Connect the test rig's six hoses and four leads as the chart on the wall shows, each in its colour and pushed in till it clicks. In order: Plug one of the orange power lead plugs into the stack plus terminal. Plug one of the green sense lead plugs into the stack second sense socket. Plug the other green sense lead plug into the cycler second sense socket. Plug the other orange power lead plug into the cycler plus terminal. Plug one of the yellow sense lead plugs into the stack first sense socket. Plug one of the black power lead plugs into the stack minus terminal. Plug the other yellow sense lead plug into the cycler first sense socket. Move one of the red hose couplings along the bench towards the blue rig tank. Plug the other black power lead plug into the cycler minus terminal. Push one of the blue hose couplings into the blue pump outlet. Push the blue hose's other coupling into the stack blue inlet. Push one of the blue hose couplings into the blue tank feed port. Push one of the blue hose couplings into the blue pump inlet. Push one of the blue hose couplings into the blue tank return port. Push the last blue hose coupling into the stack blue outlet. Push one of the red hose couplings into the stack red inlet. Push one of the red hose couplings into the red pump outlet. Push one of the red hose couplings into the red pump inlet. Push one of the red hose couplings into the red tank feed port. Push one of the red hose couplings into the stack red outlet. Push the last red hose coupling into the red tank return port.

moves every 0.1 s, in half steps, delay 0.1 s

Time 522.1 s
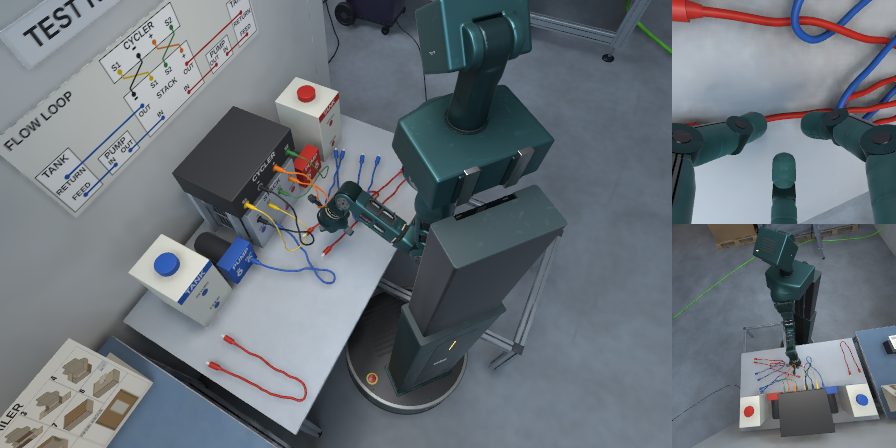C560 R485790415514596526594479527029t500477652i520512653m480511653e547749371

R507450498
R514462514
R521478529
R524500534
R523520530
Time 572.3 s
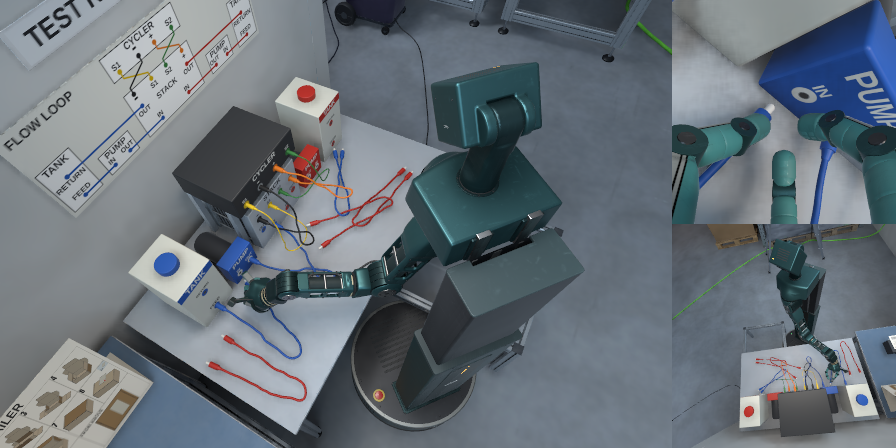C560 R412796368447560559544460580024t500480653i518510652m483510652e516763356

R496534500
R500520500500500500500
Rt500503500i498499500m502499500
R503506499t500501499i498499499m502499499
R503508499t500506498i492496497m508496497
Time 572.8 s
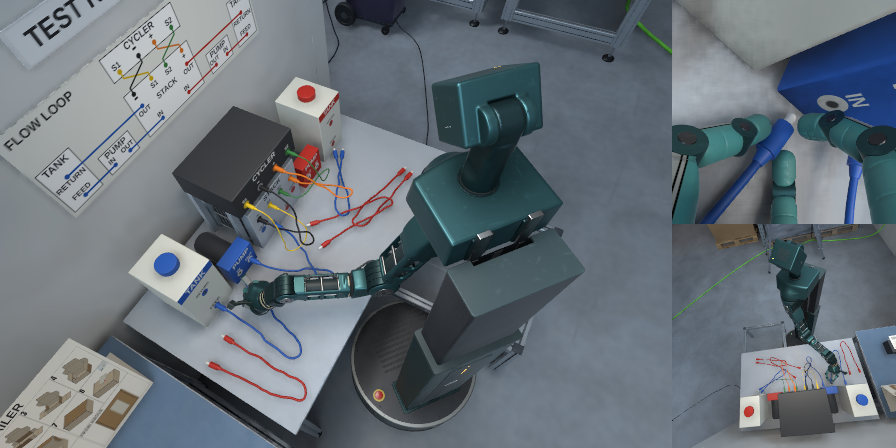C560 R410803368447560559544460580023t500481652i518510653m483510653e514763356

R503508499t500510495i487492493m513492493
R503508499t500512495i485491492m516491492
R503508499
Ri494496496
hold
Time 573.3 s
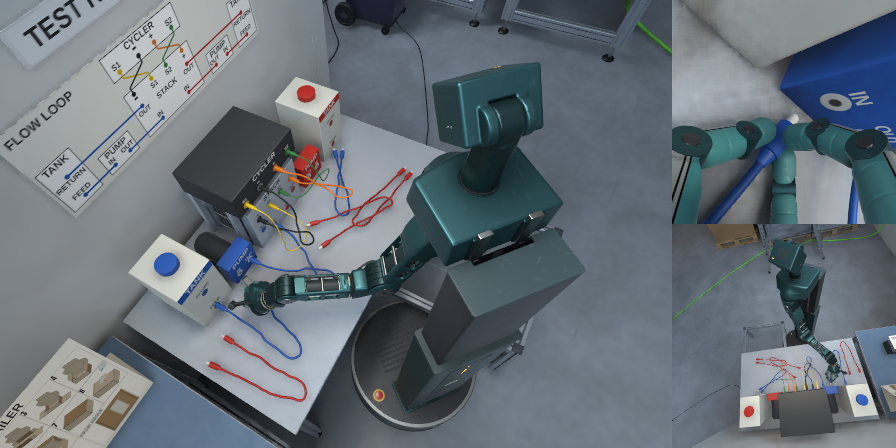C560 R410803368446560559544460580011t500484651i507504648m486508651e514763356

hold
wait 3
R503486499499498497500
R507462498499496497500
R511430500500490500500t500509496i498499499m512492493
R521418501500482500500t500507497i501500501m509494495
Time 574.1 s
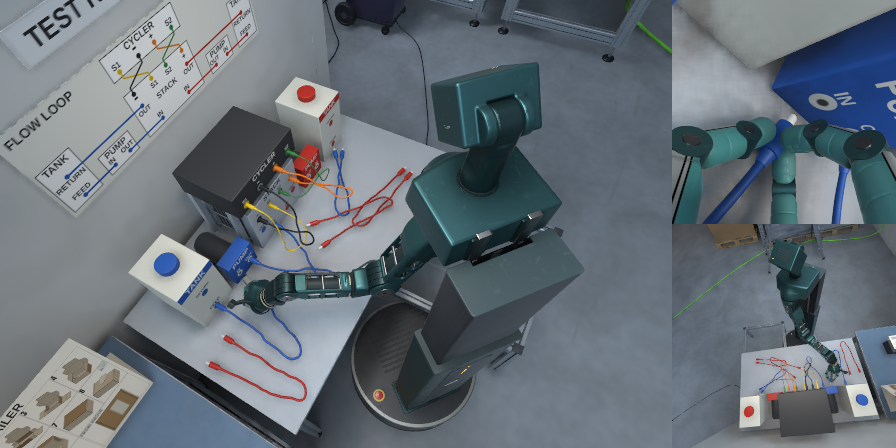C560 R411798368446561558542460581009t500484651i506503647m486508652e515763356

R536434501500470500500m510493494
R542464503500462500500t500509496i499499500m512492493
R525508507500466500500t500511495i496498498m513491492
R501540515499476502500i495497497m514490491
R483546517500488500500t500509496i498498499m511492494
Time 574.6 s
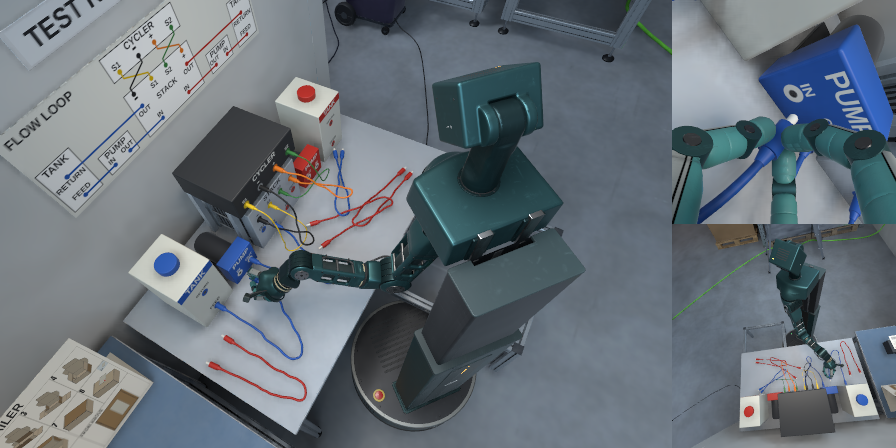C560 R418789368432561541519460590010t500484652i506503647m486508652e523766359

R477534517t500507497i501500501m509493495
R482514508t500509496i500499500m510492494
R495506502500500500500t500508496i501500500m509493495
Ri500499500m508492495
Ri500499500m508492495
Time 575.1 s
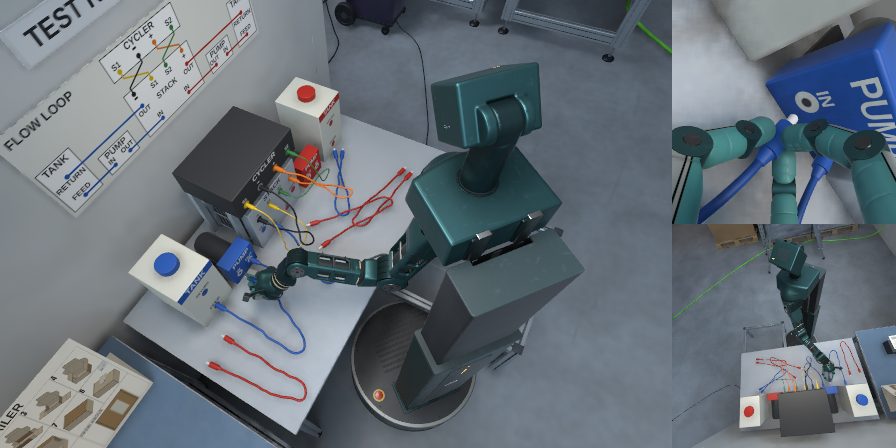C560 R414796371430560539516460590010t500484652i506504648m486508652e522766361

Ri500499500m508492495
Ri500499500m508492495
Ri500499500m508492495
Ri500499500m508492495
Ri500499500m508492495
Ri500499500m508492495
Ri500499500m508492495
Ri500499499m508491495
Ri500499499m508491495
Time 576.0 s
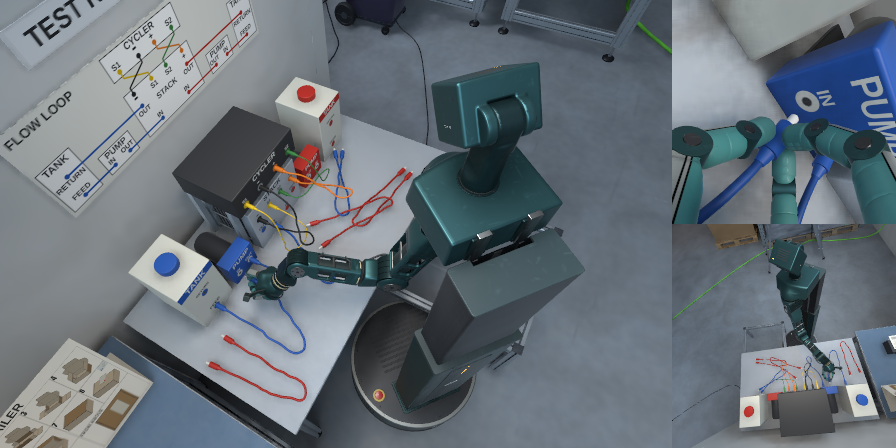C560 R414796371430560539516460590011t500484652i507504648m486508652e522766361

Ri500499499m508491495
Ri500499500m508491495
Ri500499500m508491495
Ri500499500m508491495
Rt500506497i503500501m506493496
Rt500505498i504501502m504494497
Ri502501502m505494497
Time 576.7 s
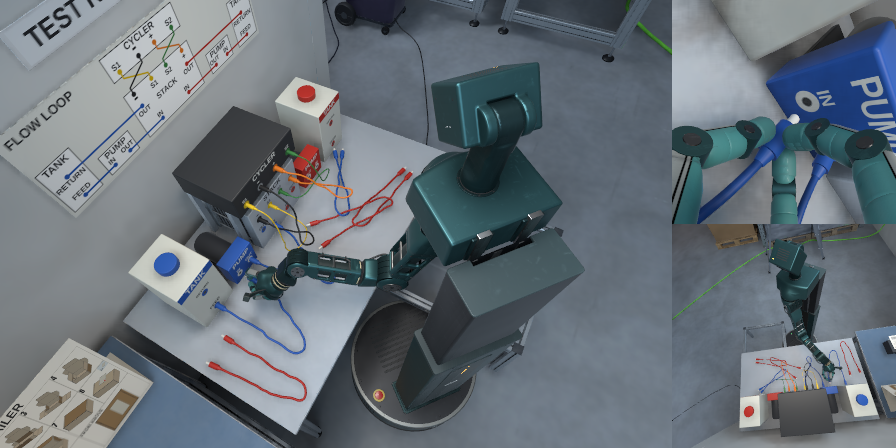C560 R414796371430560539516460590011t500484652i508504648m486508652e522766361

Rm505494497
Rm505494497
Rm505494497
Rm505494497
Rm505494497
Rm505494497
Rm505494497
Rm505494497
Rm505494497
Rm505494497
Rm505494497
Rm505494497
Rm505494497
Rm505494497
Rm505494497
Rm505494497
Ri500500499m505494497
Rm505494497
Rm505494497
Rm505494497
Rm505494497
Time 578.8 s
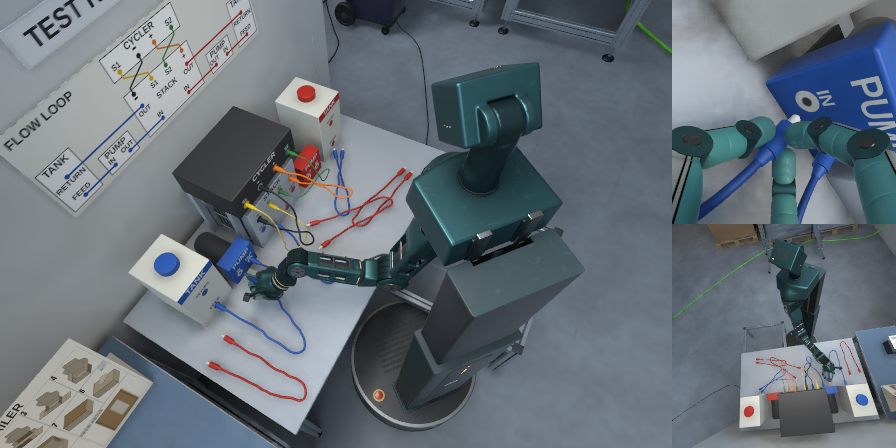C560 R414796371430560539516460590013t500484652i509505649m485509652e522766361

Rm505494497
Rm505494497
Rm505494497
Rm505494497
Rm505494497
Rm505494497
Rm505494497
R499498502m505494497
R492498505494496498500m505494497
R483496511491492495500m505494497
R481496512491492495500m505494497
R484498509495496496500m505494497
R489500507m505494497
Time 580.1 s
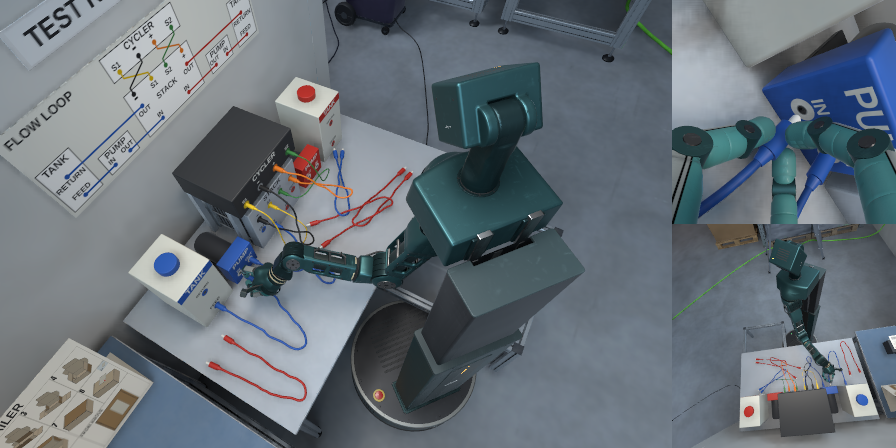C560 R411795372431564533511464593013t500484652i509505649m485509652e518764362

R492498505m505494497
R492500505m505494497
R492500505m505494497
R489500507m505494497
R489498507t500506497i499500500m505493497
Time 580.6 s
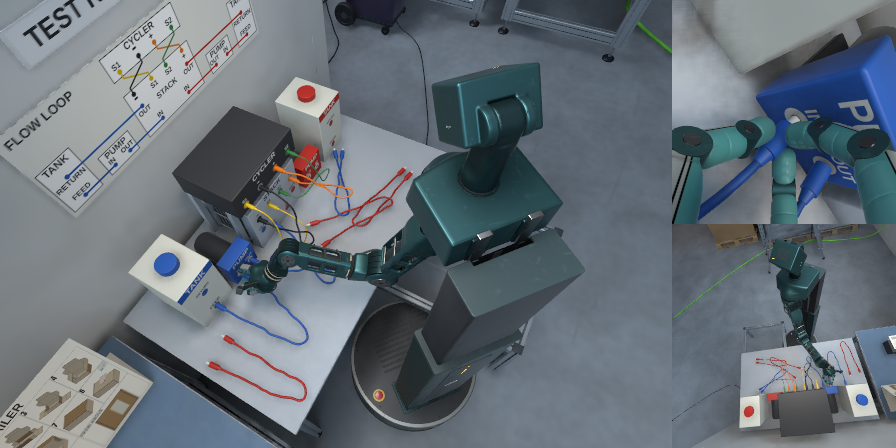C560 R409795373431565532510465593013t500484652i509505649m485509652e515763363

R489498507t500507497i498499499m507492496
Rt500508496i496498498m508491495
Rt500508496i495497497m509490494
Rt500509495i495497497m510489493
Rt500509496m510490494
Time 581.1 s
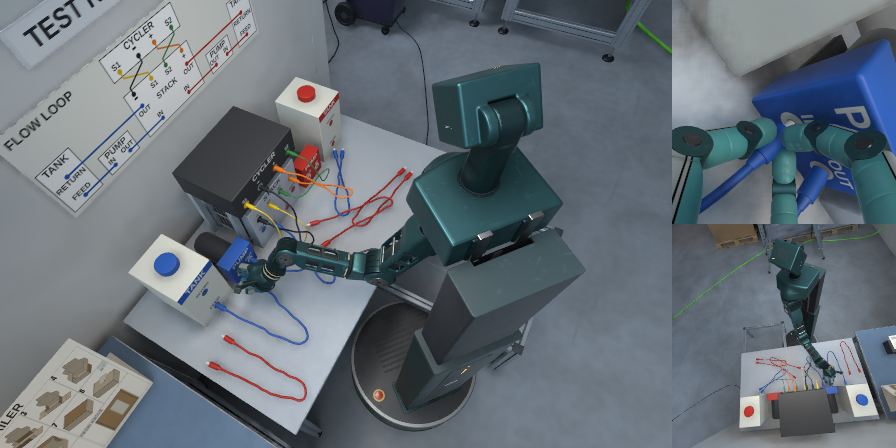C560 R408795374431565532510465593009t500485651i506503647m486508651e514763364

Rt500507497i500500501m507491495
Rt500505498i502501502m505492497
Rt500504498i504502502m504493497
Rt500504499m503494498
Rt500503499m503495498
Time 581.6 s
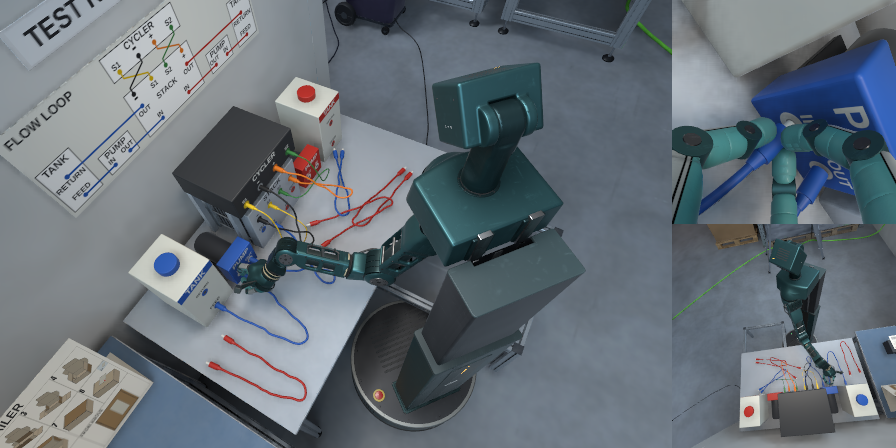C560 R408795374431565532510465593010t500484651i506504648m486508651e514763364

Ri502501501m503495498
Rm503495498
Rm503496499
Rt500505498m504495498
R499496502t500508496i495497497m508492495
R500494500t500511495i491495495m511489493
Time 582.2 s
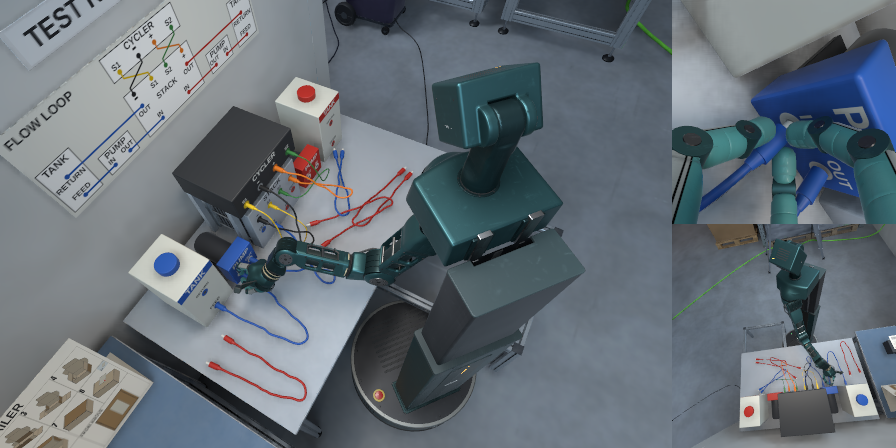C560 R408795374431565532510465593012t500484652i509505649m486508652e514763364

Rm511489493
Rt500511495i494497497m512489493
R499498502m512489493
R497498503m512489493
R494500504i498499499m512489493
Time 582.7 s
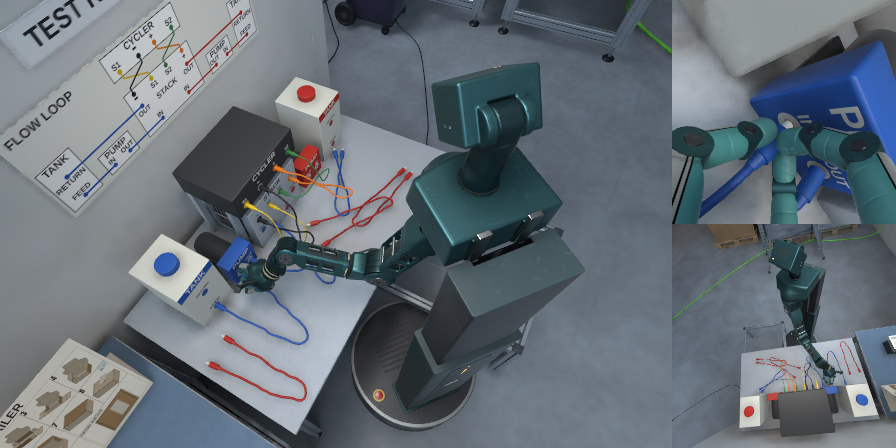C560 R408794374431565532511465593006t500485651i502501646m487508651e514763364

R492500504i499499499m511489493
Rt500510496i500499500m510490494
R494500504t500509496m510490494
Ri501500501m509490494
Rt500508496i502501501m508491495
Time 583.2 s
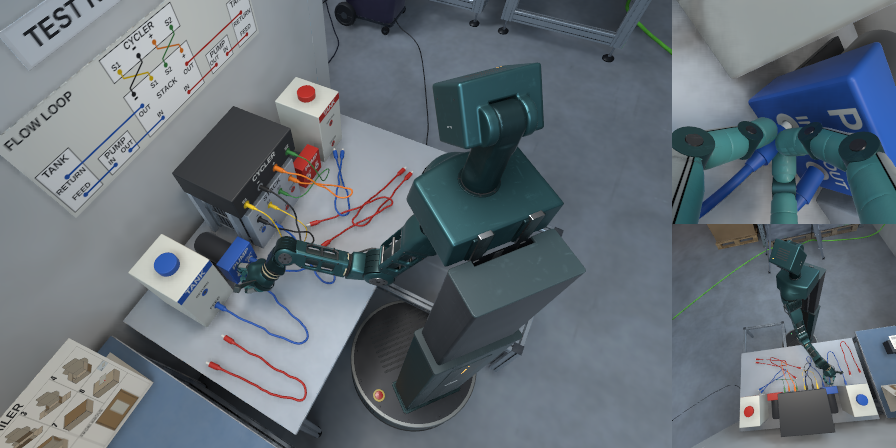C560 R408794374431565532510465593005t500485651i502501645m487508652e513762364

Rm507491495
Rt500507497m507492496
Ri501501501m507492496
R497500503t500508496m508491495
R499500502t500507497m506493496
R500500500t500503499m503497499
Rt500499500i500500499m499500500
Rt500499500i501500500
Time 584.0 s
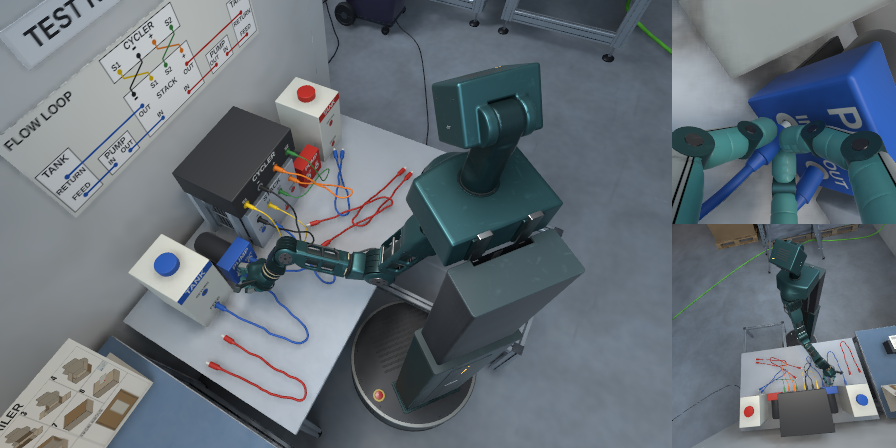C560 R408794374431565532510465593008t500485652i504503647m486508652e514763364

Rt500498500i502501500m499501500
Rt500495500i508504502m495503500
R500500500t500495501i511506504
Rt500496500i511506504
Ri509505504m498501501
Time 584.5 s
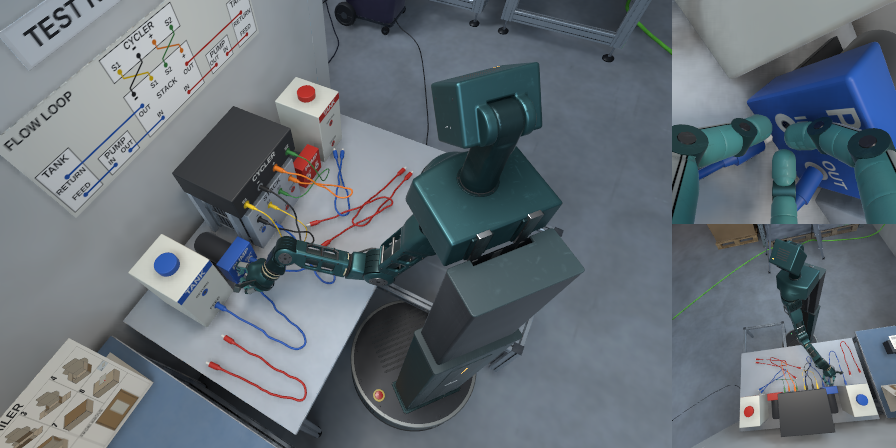C560 R407794374431565532511465593018t500480652i510506648m483510652e513763364

Rt500498500i509505504
Ri510506504
R499502502505500508500i511506504
R502508501511502517500i511506504
R504514500516506525500i511506503
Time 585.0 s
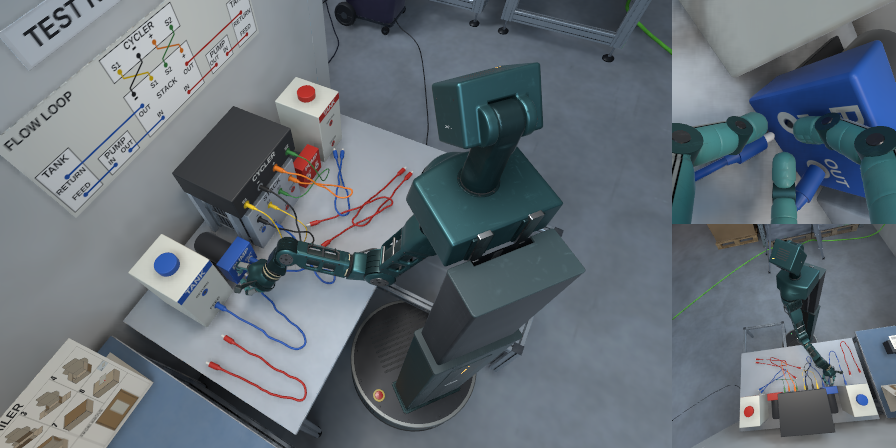C560 R408795374430563533511464593026t500477652i516509651m481511653e515763363

R507518498519506530500
R508518496518504526500i508505502
R507514498514504520500
R504508500508502512500i498499500
Ri494497499
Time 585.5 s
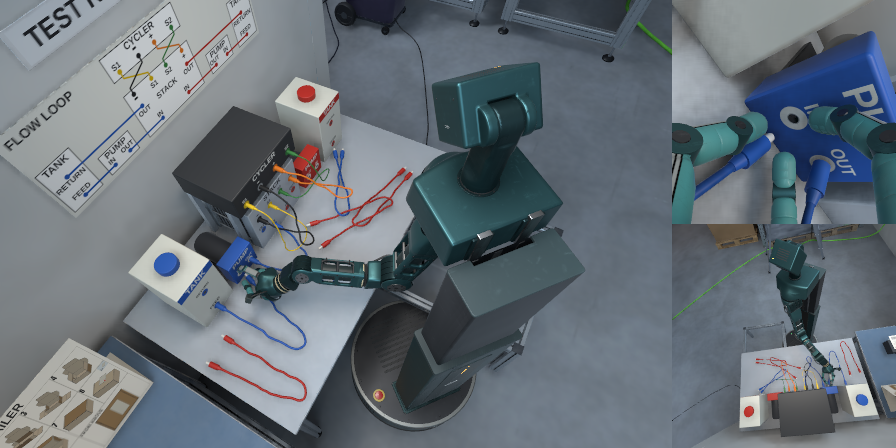C560 R409798374420541544524455586034t500477652i526515654m481511653e526767361

Ri494496498
hold
hold
R496492499
R494484498498500499500
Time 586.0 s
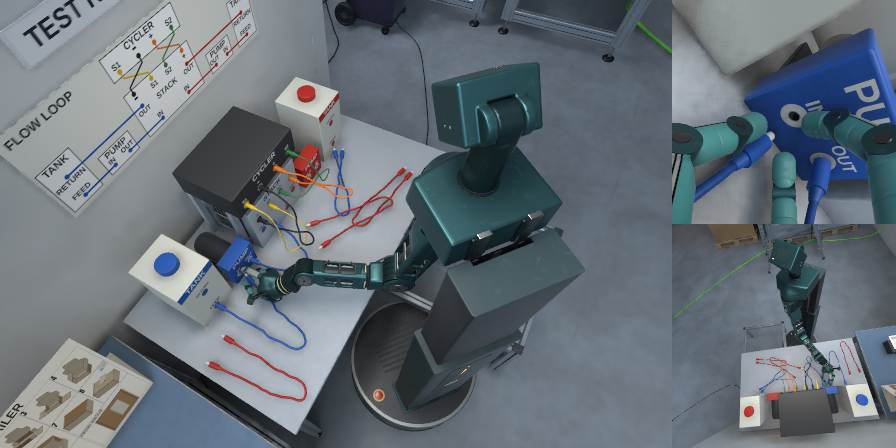C560 R409798374419539545525454585029t500477652i520512652m481511653e526767360

R494486498
hold
hold
Rt500502500i498499500m502499500
Rt500504500i496498500m505497500
Rt500504500i496498500
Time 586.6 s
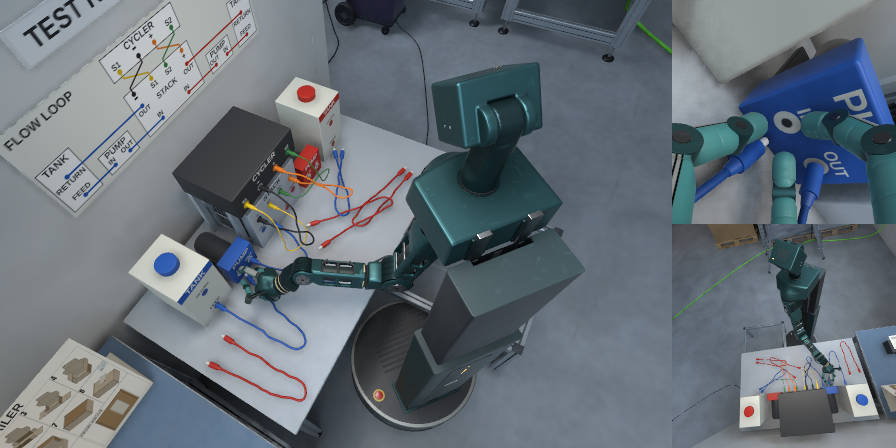C560 R409796374419539544525454585027t500478652i519511652m482511653e525767360

Rt500504500i496498500m505497500
Rt500504500i496498500m505497499
Rt500504500i496498500m505497500
Rt500504500i496498500m505497500
Rt500504500i496497500m504498500
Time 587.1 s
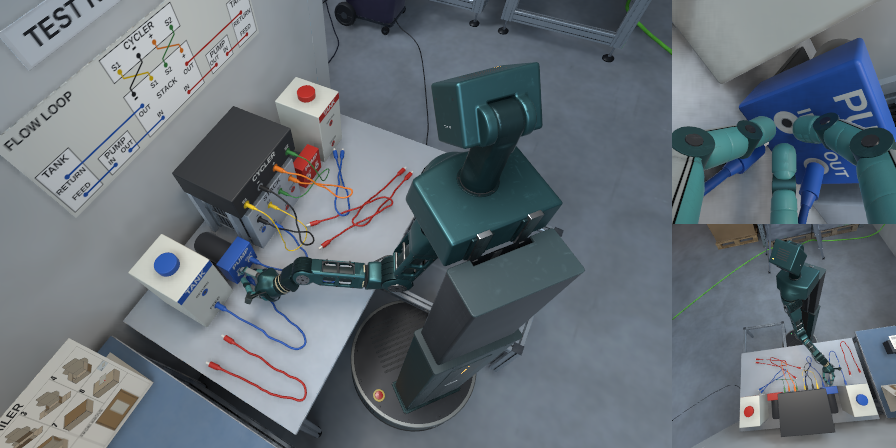C560 R409796374419539544525454585013t500485652i514508652m489506653e525767360

Rt500504500i496497500m505497500
Rt500504500i495497500m505497500
Rt500504500i495497500
Rt500505500i495497500
Rt500505500i495497499
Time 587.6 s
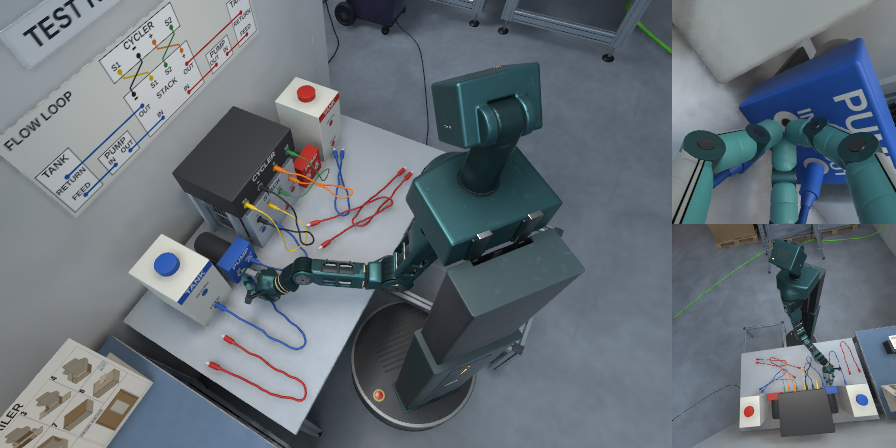C560 R409796374419539544525454585001t500490653i508505653m494504654e525767360

Rt500502499i497498498m503498498
Rt500504498i493496496m507496496
Rt500505497i493496496
Rt500505498m507496496
hold
R500502500505500508500
R500502500511500517500
R503504499513500522500
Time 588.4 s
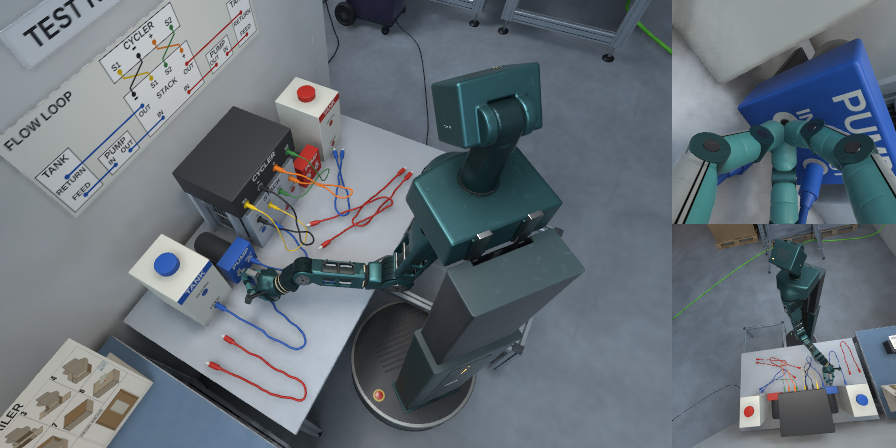C560 R408796374419537545526454585000t500492653i507504653m494504654e526767360

R500502500511500521500t500504498
R494502504508500514500
R486500508m506496496
R482500508
R481500510
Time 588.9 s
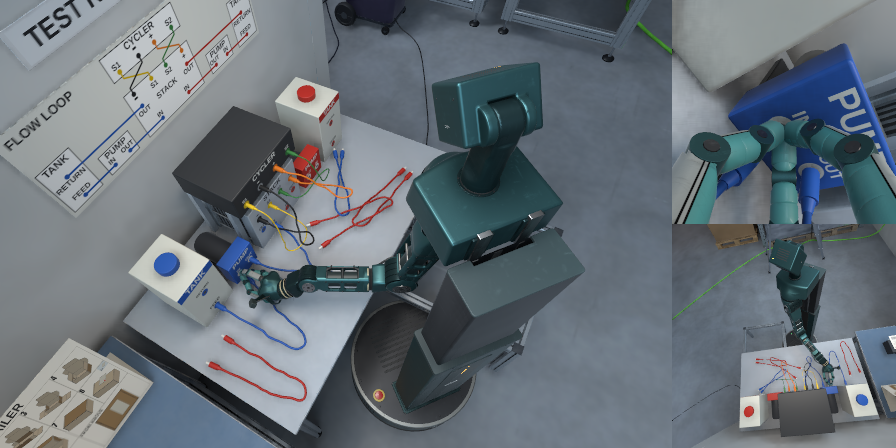C560 R407796374415522547533451581000t500492653i507504653m494504654e528767360

R483500511i495497497
R478500513
R476500512t500503498m506497497
R475500510
R475498510i496498498
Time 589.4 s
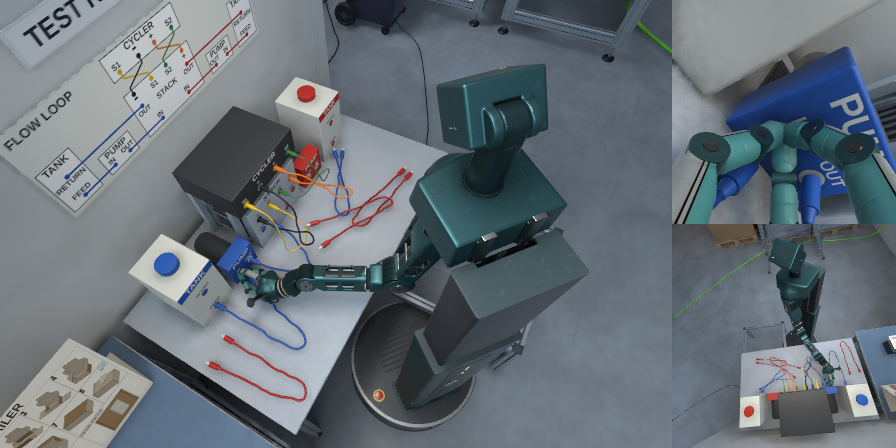C560 R406796375415522547532451581000t500492653i506504652m494504653e525766360

R477496511
R478496513m505497497
R479496516
R479498516t500506497i493496497m508495496
R481500516t500514492i483490489m518489488
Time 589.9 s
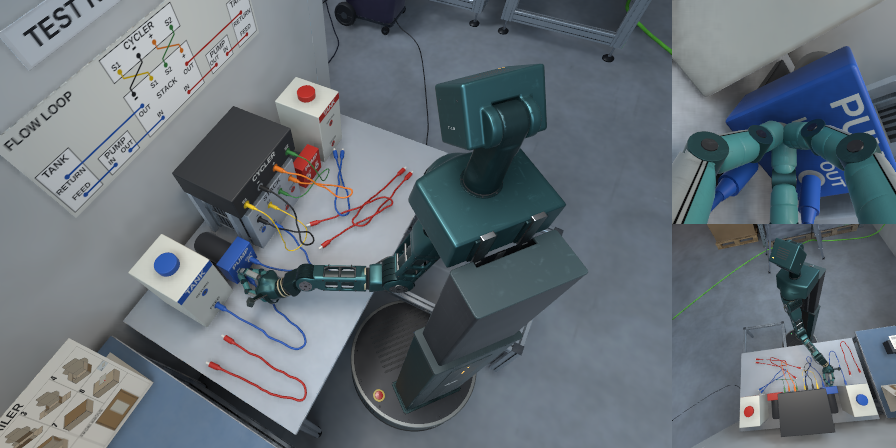C560 R406796375415522547532451581000t500492652i506504651m494504652e525767360

R479502516t500521487i475485481m527485480
R480502514t500521487i474485480m527484479
R478502509
hold
R478500509t500517490i478487485m525486484
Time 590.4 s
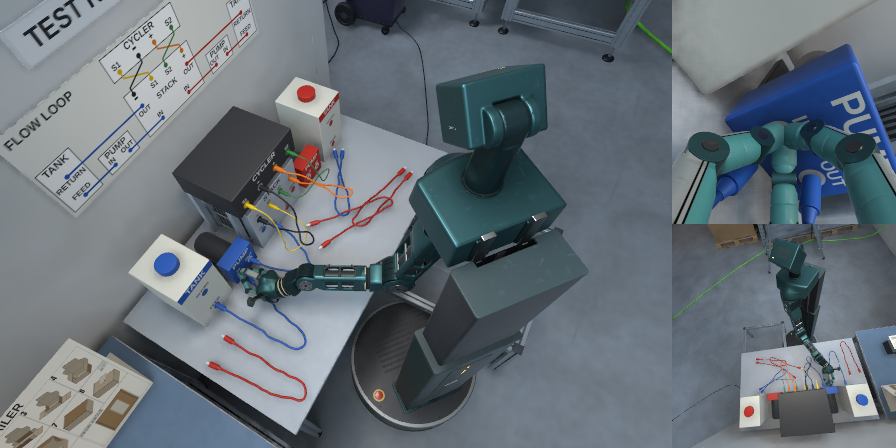C560 R406796375415522547532451581000t500493651i505503651m495503651e525766360

R477498511t500513493i482490489m520488488
Rt500509496i487493494m515491493
R477498511t500509496i488493494m513493493
Rt500510495i487492493m514492492
Rt500511494i486492492m515491491
R479498511t500512494i485491491m516491490
R487500506t500513493i484491490m517490489
